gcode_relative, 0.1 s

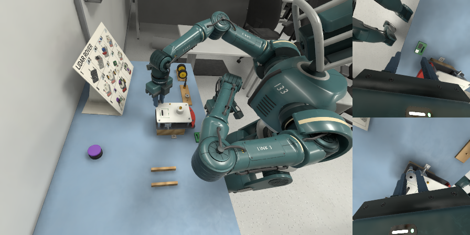R 531 0 124, -1 0 -100, -56 -83 0, 25. L 279 50 120, 0 0 -100, 91 43 0, 54. Base. Camera 436 549 675, 0 -66 -75, -98 -14 12

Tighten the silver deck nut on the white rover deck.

T1 G91 G1 X0.0 Y0.0 Z0.0 A-0.2 B0.0 C-12.0 S0.5
